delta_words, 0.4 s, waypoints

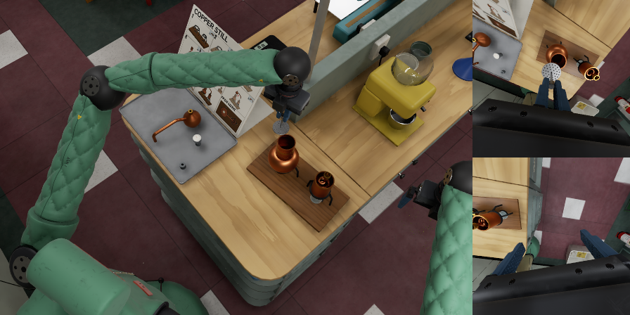R 465 950 309, 0 100 0, 88 0 -47, 110. L 118 924 589, 0 100 -1, 82 0 -57, 11. Camera 1291, -1 90 44, 100 1 0

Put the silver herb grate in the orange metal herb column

R left 1 away 1 tipaway 0 L right 25 down 28 near 1 tipaway 1 close 11
